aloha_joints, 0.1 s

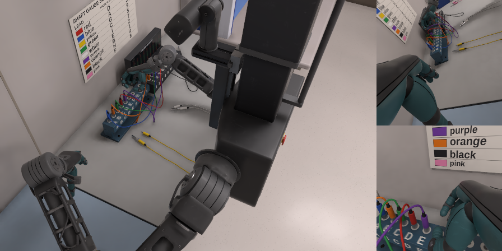R joints 14 22 0 108 52 -73 19, 568 -203 131, 3 61 -79, 99 6 9, 12, tips 18 28 106, 17 66 108, 6 44 74, -10 40 66. L joints 26 60 -9 117 95 -89 -33, 445 287 226, 0 0 -100, -34 94 0, 96, tips 15 12 123, 21 -106 124, 4 -106 125, -13 -107 122. Torso joints 381. Base. Camera -86 666 1148, 26 -60 -76, -90 -43 3
[0.457, 1.047, -0.154, 2.034, 1.651, -1.547, -0.576, 1.00, 0.015, 0.012, 0.123, 0.021, -0.106, 0.124, 0.004, -0.106, 0.125, -0.013, -0.107, 0.122, 0.250, 0.375, 0.005, 1.886, 0.901, -1.280, 0.334, 0.13, 0.018, 0.028, 0.106, 0.017, 0.066, 0.108, 0.006, 0.044, 0.074, -0.010, 0.040, 0.066, 0.381, 0.000, 0.000, 0.000]

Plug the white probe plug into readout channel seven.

[0.459, 1.046, -0.155, 2.033, 1.650, -1.547, -0.576, 1.00, 0.015, 0.012, 0.123, 0.021, -0.106, 0.124, 0.004, -0.106, 0.125, -0.013, -0.107, 0.122, 0.234, 0.411, 0.023, 1.916, 0.997, -1.262, 0.182, 0.13, 0.017, 0.027, 0.106, 0.017, 0.066, 0.108, 0.006, 0.044, 0.074, -0.010, 0.040, 0.065, 0.381, 0.000, 0.000, 0.000]
